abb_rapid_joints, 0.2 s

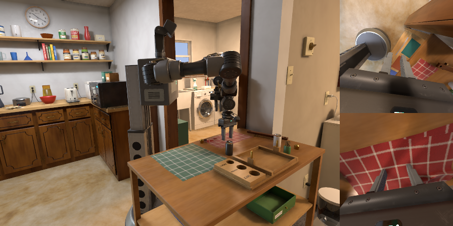R joints 97 8 -125 104 -55 -1 50, 463 -98 873, 0 0 -100, -73 -69 0, 52. L joints 106 21 -110 124 -70 4 74, 425 150 992, 0 0 -100, 89 -45 0, 22. Torso joints 782. Base. Camera 346 -1222 1273, -20 96 -21, 98 19 -4
T_ROB_R: MoveAbsJ [96.5,8.4,-125.2,103.8,-55.1,-1.4,49.5], vmax, fine, tool0;
T_ROB_R: g_MoveTo 52.4;
T_ROB_L: MoveAbsJ [105.5,21.4,-110.2,123.7,-70.4,4.1,73.7], vmax, fine, tool0;
T_ROB_L: g_MoveTo 21.9;
Set_torso [781.5];
Set_base [0.0,0.0,0.0];

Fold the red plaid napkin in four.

T_ROB_R: MoveAbsJ [96.5,8.5,-125.2,103.8,-55.1,-1.4,49.4], vmax, fine, tool0;
T_ROB_L: MoveAbsJ [105.9,21.4,-110.0,123.7,-70.5,4.6,73.7], vmax, fine, tool0;
Set_torso [779.2];
